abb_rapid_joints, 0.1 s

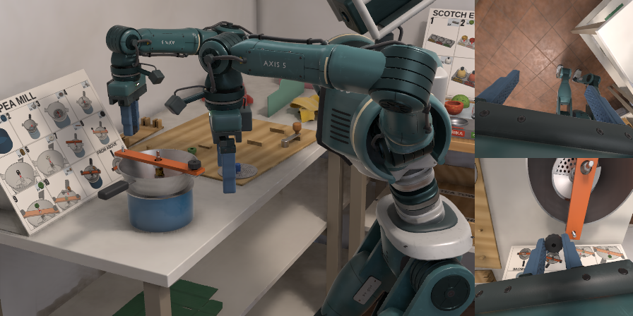R joints 99 30 -86 68 -85 101 -120, 565 -200 1052, -1 0 -100, 37 93 0, 27. L joints -20 127 37 108 127 -90 37, 382 303 1136, 0 0 -100, 0 -100 0, 110. Torso joints 380. Base. Camera 469 1555 1658, -8 -93 -37, -100 9 -3
T_ROB_R: MoveAbsJ [99.2,30.2,-85.9,67.8,-85.4,101.5,-119.9], vmax, fine, tool0;
T_ROB_R: g_MoveTo 26.5;
T_ROB_L: MoveAbsJ [-19.8,127.2,37.0,108.4,126.5,-89.5,36.7], vmax, fine, tool0;
T_ROB_L: g_MoveTo 110.0;
Set_torso [379.6];
Set_base [0.0,0.0,0.0];

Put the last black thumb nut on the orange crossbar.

T_ROB_R: MoveAbsJ [99.2,24.3,-86.1,59.6,-86.6,100.8,-127.1], vmax, fine, tool0;
T_ROB_R: g_MoveTo 0.0;
T_ROB_L: MoveAbsJ [-19.8,127.2,37.0,108.4,126.6,-89.5,36.7], vmax, fine, tool0;
